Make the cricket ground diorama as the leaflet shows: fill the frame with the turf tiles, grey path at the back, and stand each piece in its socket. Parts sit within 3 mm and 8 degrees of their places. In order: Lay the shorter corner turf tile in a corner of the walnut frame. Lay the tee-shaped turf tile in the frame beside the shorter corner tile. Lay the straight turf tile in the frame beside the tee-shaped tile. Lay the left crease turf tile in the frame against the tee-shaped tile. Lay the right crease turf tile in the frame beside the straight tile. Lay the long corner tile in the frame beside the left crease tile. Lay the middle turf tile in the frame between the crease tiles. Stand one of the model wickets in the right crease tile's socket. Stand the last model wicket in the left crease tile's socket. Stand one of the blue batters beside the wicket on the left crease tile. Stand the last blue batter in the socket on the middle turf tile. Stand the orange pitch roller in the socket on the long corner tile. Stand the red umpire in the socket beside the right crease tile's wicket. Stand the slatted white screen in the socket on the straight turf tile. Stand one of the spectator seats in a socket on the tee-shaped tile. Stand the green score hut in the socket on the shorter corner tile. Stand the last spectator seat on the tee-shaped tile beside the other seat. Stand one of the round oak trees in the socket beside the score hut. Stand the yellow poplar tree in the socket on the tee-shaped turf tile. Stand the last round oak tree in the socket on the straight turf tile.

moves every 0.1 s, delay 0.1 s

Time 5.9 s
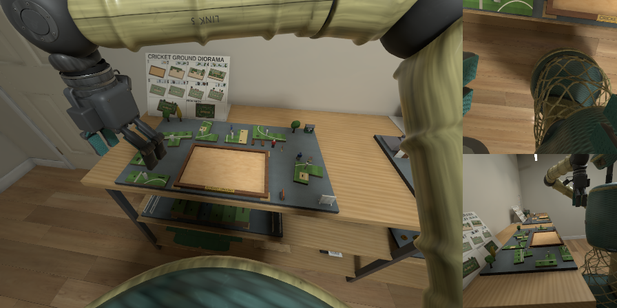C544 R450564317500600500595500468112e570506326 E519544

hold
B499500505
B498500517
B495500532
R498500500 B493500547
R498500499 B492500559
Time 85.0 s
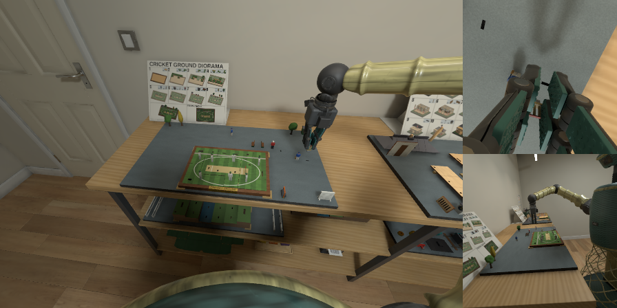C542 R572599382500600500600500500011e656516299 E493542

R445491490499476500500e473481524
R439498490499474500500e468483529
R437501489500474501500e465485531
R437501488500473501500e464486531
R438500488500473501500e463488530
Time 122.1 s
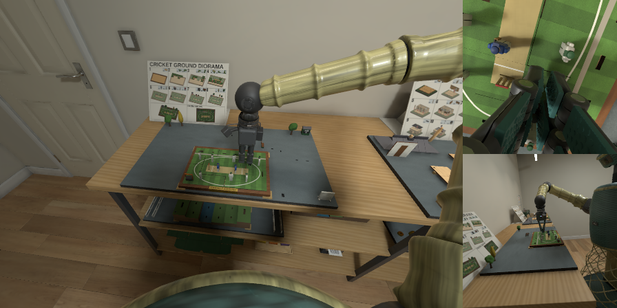C542 R515611370501600500512500599006e624515335 E493542

hold
R500500500
hold
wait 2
R500500500500500500515
R500500500500500500509
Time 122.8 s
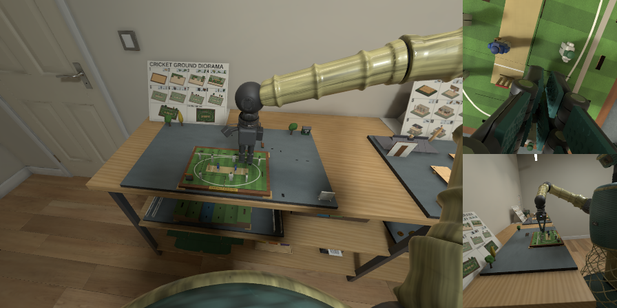C542 R515611370500600500513500599006e624515334 E493542

hold
hold
R499497500
R499492500
R501484499
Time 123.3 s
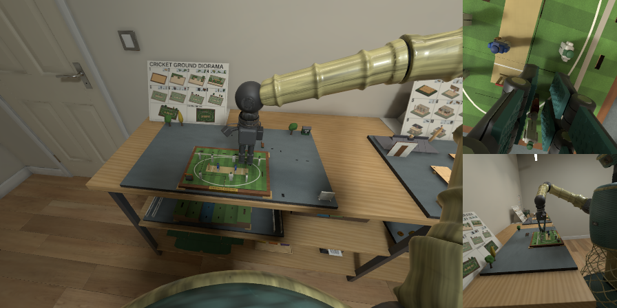C542 R515610370500600500513500599015e624515334 E493542

R504475497
R511474493e515495485
R523483486e527502480
R536495478e538509473
R548501472e548515464
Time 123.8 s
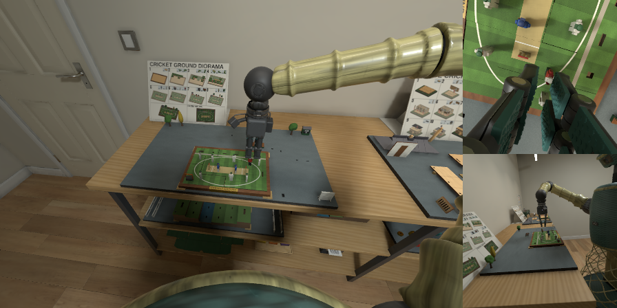C542 R525600364500600500513500599015e635514324 E493542

R555503468e555524457
R557504466e557531453
R556504467e555537450
R553504469e549541450
R550504470e543546451
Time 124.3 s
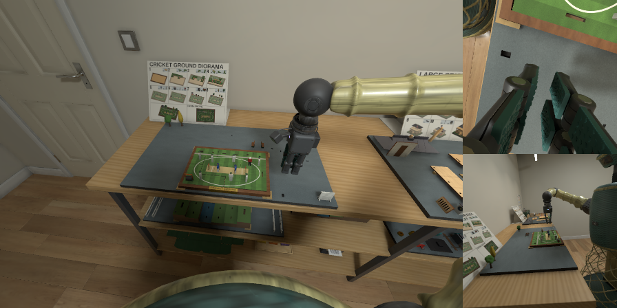C542 R552602348499600501513499599015e659527304 E493542

R547504471
R543503472
R533506478
R522509486
R511511494
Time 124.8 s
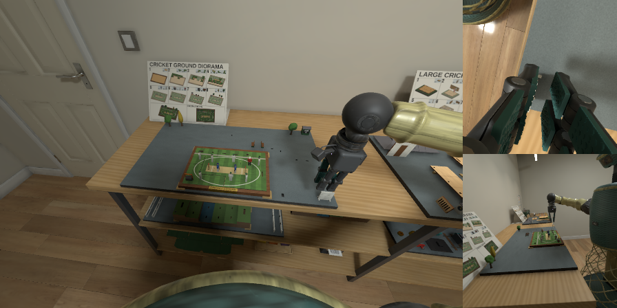C542 R575605334499600501513500599015e680558276 E493542

R504510498
R500506500
hold
hold
R499505500
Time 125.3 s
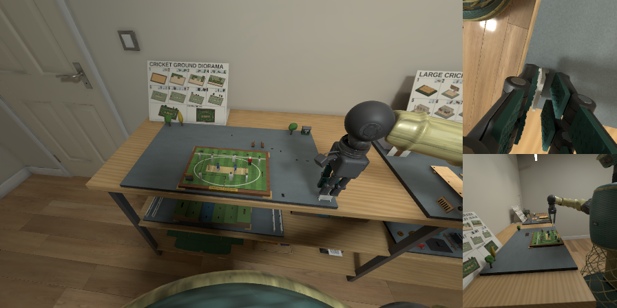C542 R576608334500600500512500599015e681559275 E493542

R498510500
R497513501
R497514501
R499512500
R500508500501500500484
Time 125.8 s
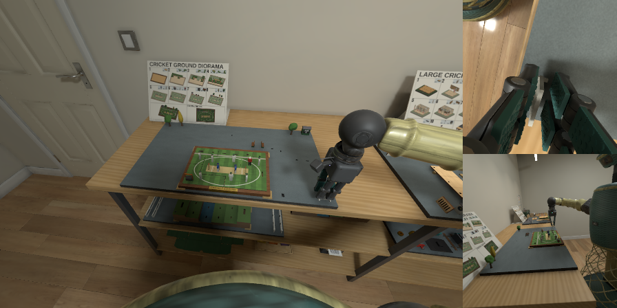C542 R575614334500600500512500599015e680559276 E493542

R500504500
R499501500500500500500
hold
R499499500
R499493500
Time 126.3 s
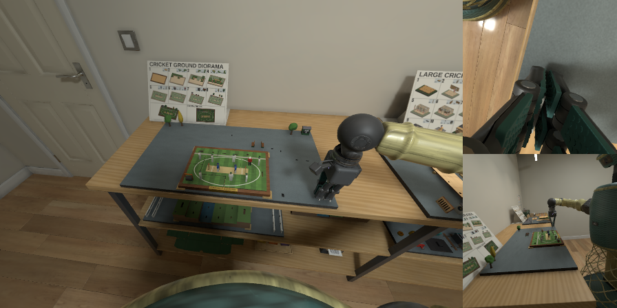C542 R575615334501600500512500599003e680560276 E493542

R498486501500499500500
R494480502500496500500
R489477505500490500500
R478482510500479500500
R468490514500469500500e479459534
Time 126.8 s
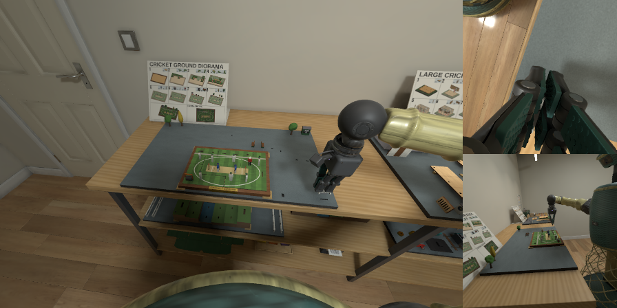C542 R570606336500600500495500600003e677550282 E493542

R460495518500461500500e472458542
R457497520500457501500e468461544
R456497521500455501500e464465545
R455496522500455501500e464471544
R455496521500455501500e463478542
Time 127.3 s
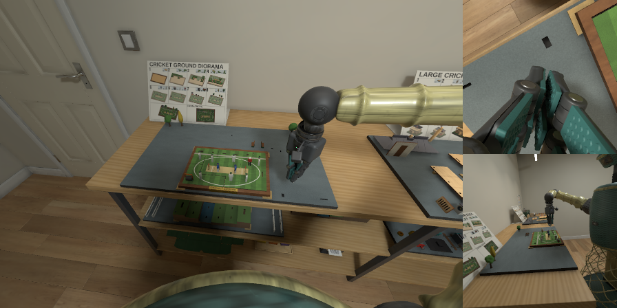C542 R550604346501600500432501573003e663532301 E493542

R457496520500457501500e465483538
R464498516501464501500e471489531
R472501512501473501500e478495524
R483507507500483501500
R492512504500492501500
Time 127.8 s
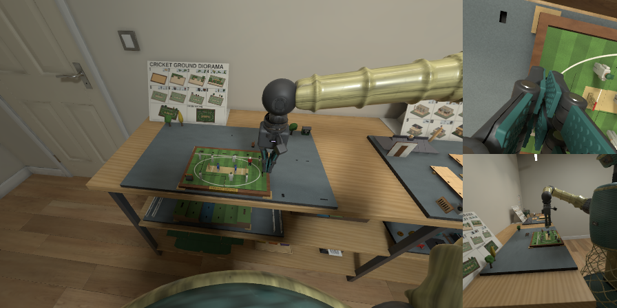C542 R531603354501600500401501517003e645523321 E493542

R497512502500497501500
R499510500
hold
R500501499
hold
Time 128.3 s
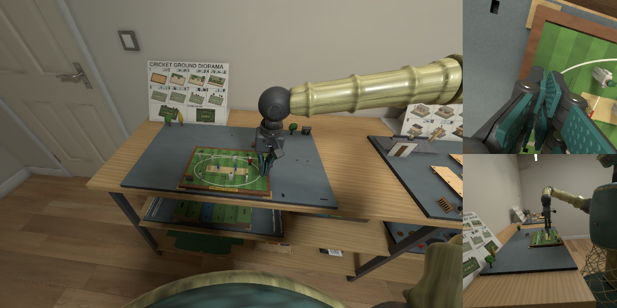C542 R529608355500600500401500512003e643525324 E493542

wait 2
R499501500
R499502500
R499503499
R499504499
R500504499
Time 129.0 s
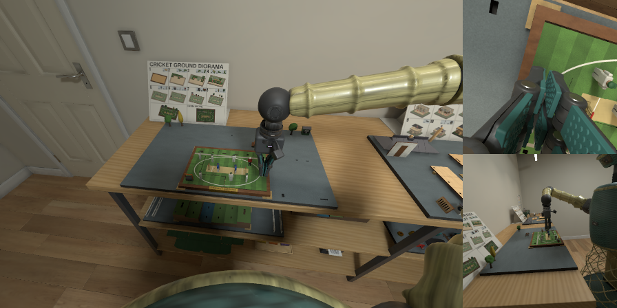C542 R529609355500600500401500512003e643525324 E493542

R500504500
R500503500
R500503500
R499504499
R499504499
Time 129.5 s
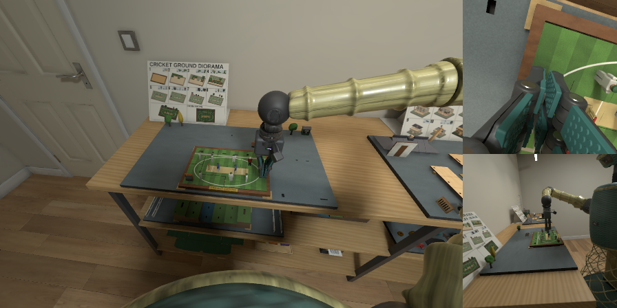C542 R529611355500600500401500512003e642525325 E493542

R499503500
hold
hold
R500500500500500500500
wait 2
R499500500
R499500500500500500514
R499500500500500500507
hold
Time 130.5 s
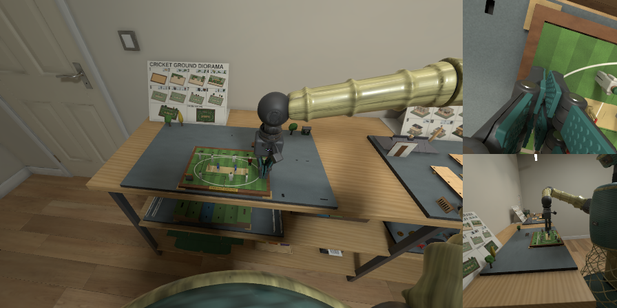C542 R529612355500600500401500512003e642525325 E493542

hold
hold
R500500500
hold
hold
R500498500
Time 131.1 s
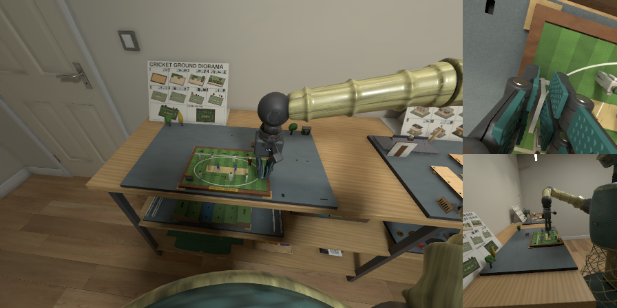C542 R529612355500600500401500512013e642525325 E493542

R500493500
R500485501500499500500
R500474503
R501470509500500500512
R502478519e499497499
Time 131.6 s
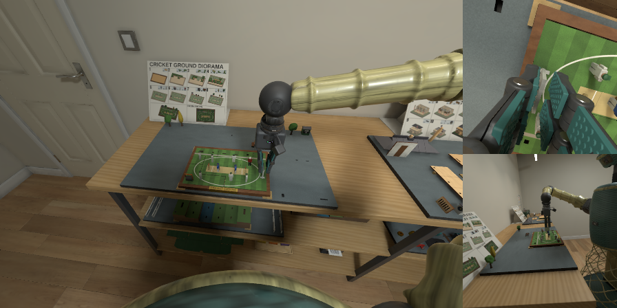C542 R529603356499600500401499512013e643523322 E493542

R503490532e497503506
R506503545e493506511
R507509553e491507514
R508510557e488508516
R507509557e487508517
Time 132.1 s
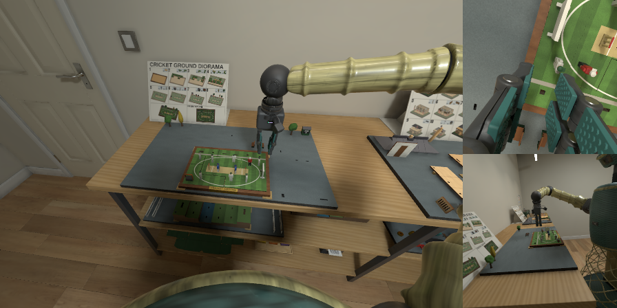C542 R532602377500600500401500512025e640524326 E493542

R506511550e488508516
R505514538e490507513
R504518524e494508509
R502519512e497509507
R500515505
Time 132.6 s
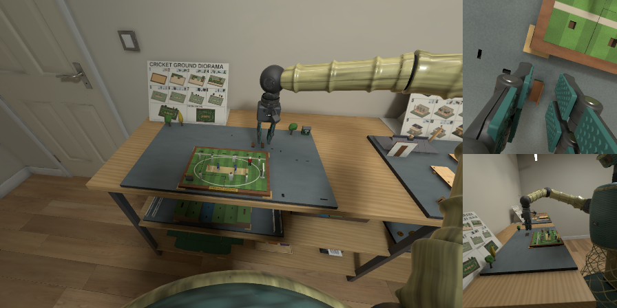C542 R536609398500600499401500512025e635528333 E493542

R499509501
hold
hold
hold
hold
R500504500
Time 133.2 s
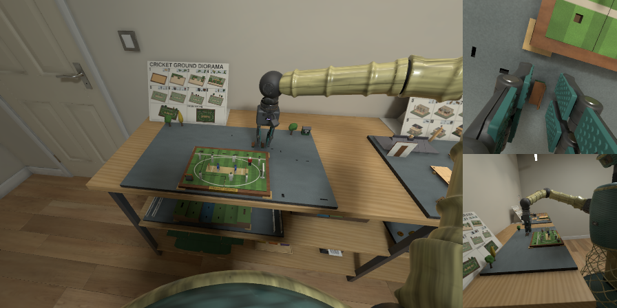C542 R536613399500600500401500512025e634530334 E493542

R500509500500501500500
R499512500
R499511499
R500508499
R500506500500500500475
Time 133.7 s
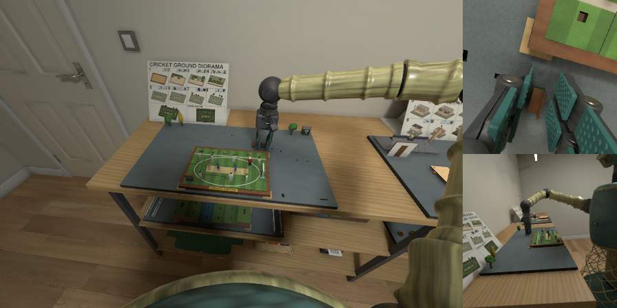C542 R536618399500600500401500513025e634531335 E493542

hold
hold
hold
R500499500
R500493500
R499486499
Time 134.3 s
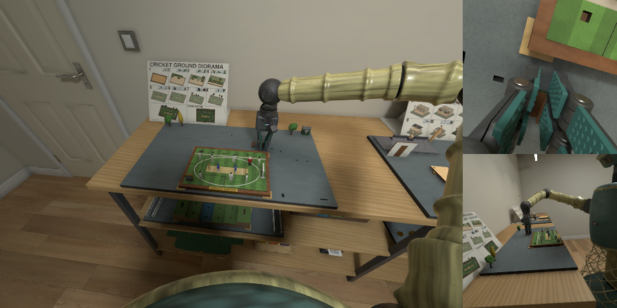C542 R536619399500600500401500513012e634532336 E493542

R496478497501505500500e499492497
R492475495501511500500e497489497
R484482492500521500500e490486501
R476490490499532500500e483484505
R471495488499539500500e478481506
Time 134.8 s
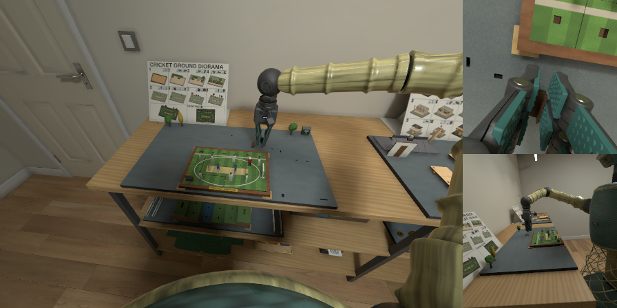C542 R532609397499600501404499529012e632527335 E493542

R470496486500542500500e476480506
R470496485500543500500e476479505
R469495486500543500500e474478505
R470497486500543500500e473478504
R470497486500542500500e473478502
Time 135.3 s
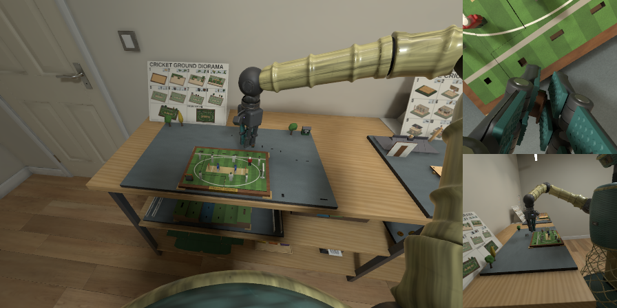C542 R515607389500600501460500591012e616513338 E493542

R474498487500537501500e475481501
R480500491500529500500e479485501
R487506495500517500500
R494511498500508500500
R498512499
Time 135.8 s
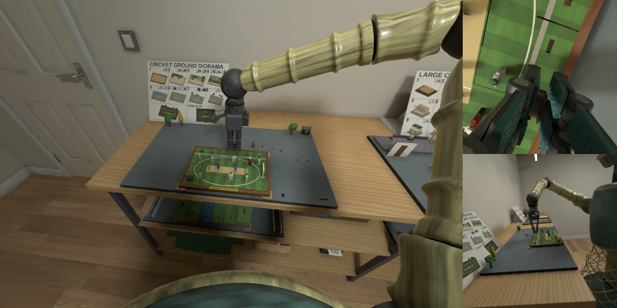C542 R504608384501600500511499599012e606506339 E493542

R499509500
hold
R500501500
hold
hold
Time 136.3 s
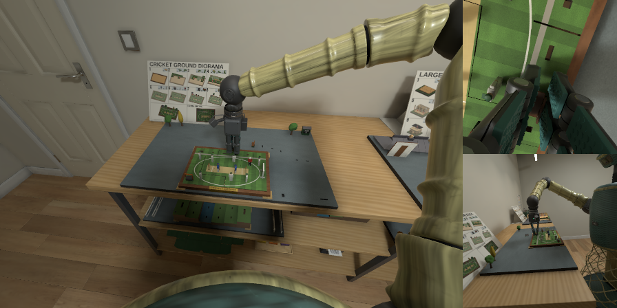C542 R504611384501600500512499599012e605507340 E493542

hold
R500501500498499501500
R500502500497499501500
R500504499
R498504499
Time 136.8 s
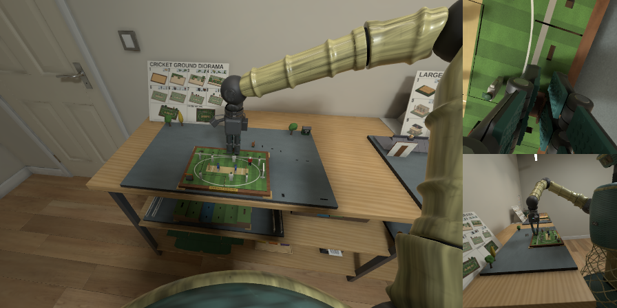C542 R504612384500600498511502599012e606509341 E493542

R498504499
R499504500
R500504500
R500503500
R500503500
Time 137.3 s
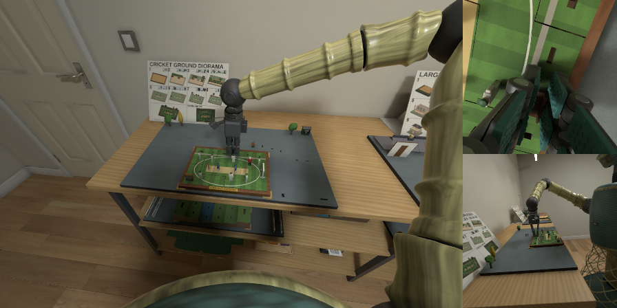C542 R503614384500600498511502599012e605509342 E493542

R500504500
hold
hold
R500500500
hold
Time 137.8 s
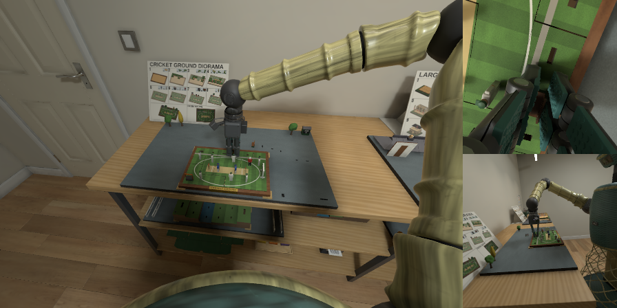C542 R504614384500600498511502599012e605509342 E493542

hold
hold
R499500500500500500515
R499500500500500500509
hold
R500500500
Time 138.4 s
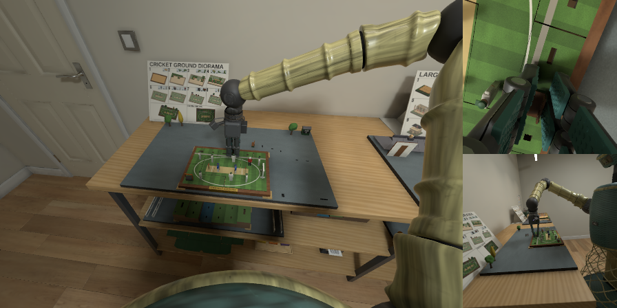C542 R503615384500600498511502599020e605509342 E493542

R500498500
R500492500
R502485501500501500500
R507477503500503500500
R517477507500508499529e514493488
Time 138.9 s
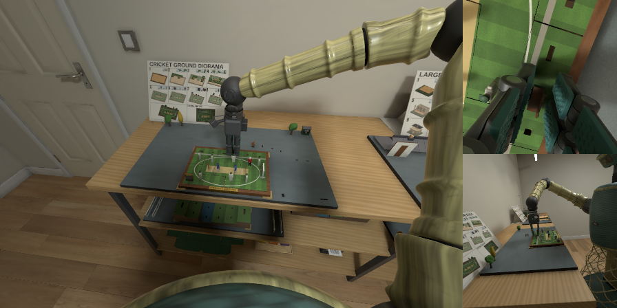C542 R504610385500600498513502599021e607507339 E493542

R530484515500516499500e521497487
R542493522500522500500e525500485
R552496527500527499500e528501483
R557496529500530499500e528502482
R559496530501530499500e526502483
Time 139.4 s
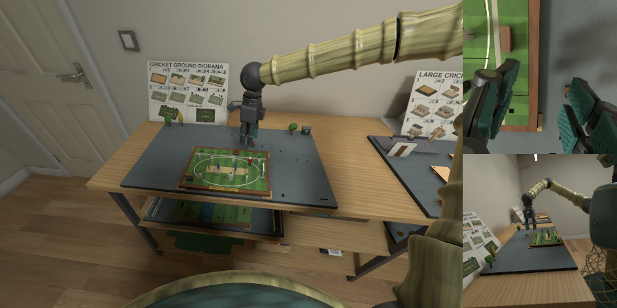C542 R522604394500600498543502590050e617506333 E493542

R560497530501530499500e524503484
R558496528501530499500e521503485
R557496527500530499500e518503487
R556495528500530498500e514502489
R556495530501530498500e511502492
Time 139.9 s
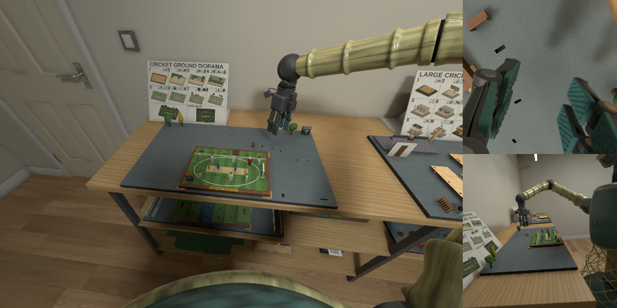C542 R557602411499600498588502548050e632509323 E493542

R557495531501530499500e509503493
R556495530501529499500e507503496
R549496527501526499500e504503499
R538500522501520499500e501503502
R525510514501513499500e500506504
